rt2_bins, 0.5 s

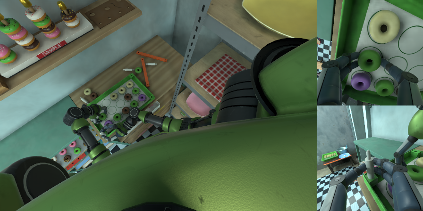R 292 260 62, 18 97 -16, 98 -18 0, 11, tips 0 -15 144, 12 13 146, -12 14 146. L 419 255 23, 0 0 -100, 57 -82 0, 45, tips 0 31 145, 12 -31 146, -12 -32 146. Base. Camera 81 -19 848, 31 -12 -94, -37 -93 0

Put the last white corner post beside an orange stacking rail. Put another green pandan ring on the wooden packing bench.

0 136 111 160 112 145 114 255 128 128 128 128 128 128 128 128 128 128 128 128 128 128 128 194 128 128 128 128 128 128 128 128 129 128 128 128
